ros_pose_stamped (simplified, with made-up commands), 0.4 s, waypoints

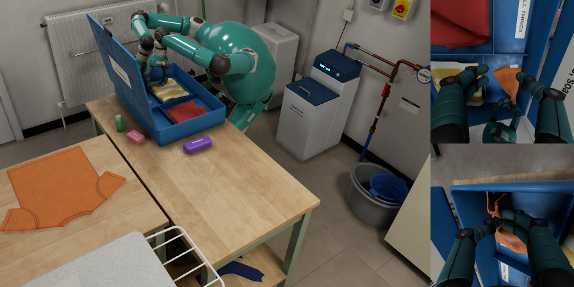R 600 -69 870, 48 0 -88, -88 0 -48, 0, tips 0 -7 143, 12 7 144, -12 6 144. L 548 109 961, 21 0 -98, 98 0 21, 47, tips 0 33 145, 12 -31 147, -12 -31 147. Base. Camera 1241 1551 1925, -45 -62 -64, -82 56 4
right_pose: {position: {x: 0.6002, y: -0.0688, z: 0.8701}, orientation: {x: -0.686, y: 0.685, z: -0.174, w: 0.173}}
right_gripper: {position: 0.0000}
right_thumb: {thumb_x: 0.0000, thumb_y: -0.0072, thumb_z: 0.1428}
right_index: {index_x: 0.0115, index_y: 0.0066, index_z: 0.1440}
right_middle: {middle_x: -0.0115, middle_y: 0.0062, middle_z: 0.1441}
left_pose: {position: {x: 0.5477, y: 0.1090, z: 0.9613}, orientation: {x: 0.704, y: 0.702, z: 0.075, w: 0.073}}
left_gripper: {position: 0.0468}
left_thumb: {thumb_x: 0.0000, thumb_y: 0.0326, thumb_z: 0.1454}
left_index: {index_x: 0.0115, index_y: -0.0312, index_z: 0.1467}
left_middle: {middle_x: -0.0115, middle_y: -0.0314, middle_z: 0.1465}
base: {forward: 0.0000, left: 0.0000, turn_left: 0.000}

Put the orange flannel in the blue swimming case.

right_pose: {position: {x: 0.5870, y: -0.0746, z: 0.8567}, orientation: {x: -0.695, y: 0.695, z: -0.130, w: 0.134}}
right_gripper: {position: 0.0006}
right_thumb: {thumb_x: 0.0000, thumb_y: 0.0168, thumb_z: 0.1271}
right_index: {index_x: 0.0115, index_y: -0.0128, index_z: 0.1336}
right_middle: {middle_x: -0.0115, middle_y: -0.0124, middle_z: 0.1343}
left_pose: {position: {x: 0.5477, y: 0.1089, z: 0.9613}, orientation: {x: 0.704, y: 0.702, z: 0.075, w: 0.073}}
left_gripper: {position: 0.0471}
left_thumb: {thumb_x: 0.0000, thumb_y: 0.0328, thumb_z: 0.1454}
left_index: {index_x: 0.0115, index_y: -0.0314, index_z: 0.1467}
left_middle: {middle_x: -0.0115, middle_y: -0.0316, middle_z: 0.1465}
base: {forward: 0.0000, left: 0.0001, turn_left: 0.000}
